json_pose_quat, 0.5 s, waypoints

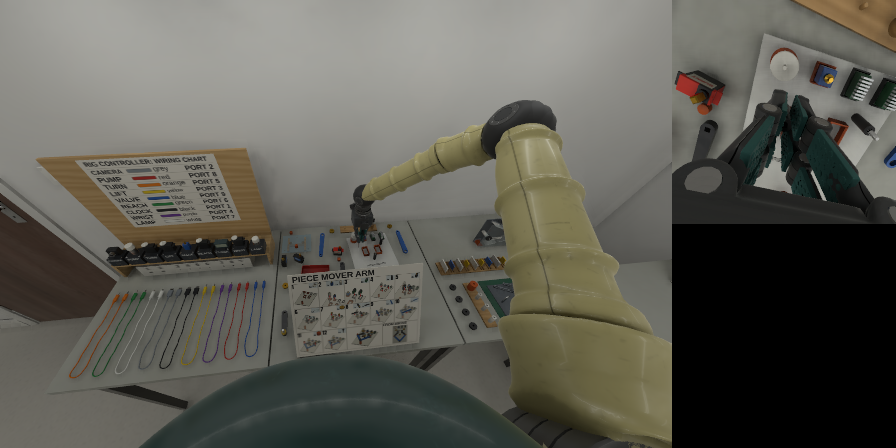R 797 -175 88, 0 0 -100, 9 -100 0, 7. Base. Head -5 45. Camera 131 -8 845, 70 -6 -71, -9 -100 0
{"arm": {"position": [0.797, -0.175, 0.088], "rotation": [0.002, -0.999, -0.047, -0.001], "gripper": 0.007}, "base": [0.000, 0.000, 0.000], "head": [-0.089, 0.785]}

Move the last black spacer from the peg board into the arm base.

{"arm": {"position": [0.797, -0.175, 0.078], "rotation": [-0.003, -0.999, -0.047, -0.001], "gripper": 0.000}, "head": [-0.089, 0.779]}
